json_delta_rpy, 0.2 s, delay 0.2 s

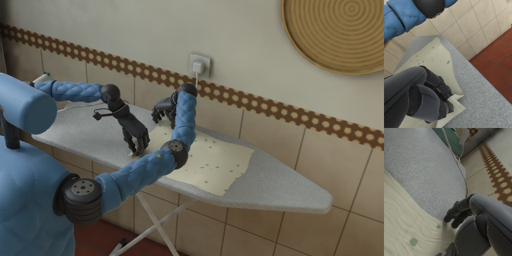R 742 -185 897, 21 -1 -98, 18 98 3, 57, tips 17 10 123, 27 83 125, 6 84 125, -16 84 121. L 526 -168 896, 0 0 -100, 0 100 0, 0, tips 17 -50 121, 25 -67 123, 6 -61 125, -14 -60 121. Camera -645 -861 1930, 77 31 -56, 42 -91 7

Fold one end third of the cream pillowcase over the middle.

{"right": {"position": {"x": 0.8, "y": -0.3, "z": -1.1}, "grip": 0.61, "index": {"index_x": 0.4, "index_y": 0.9, "index_z": -1.0}}}
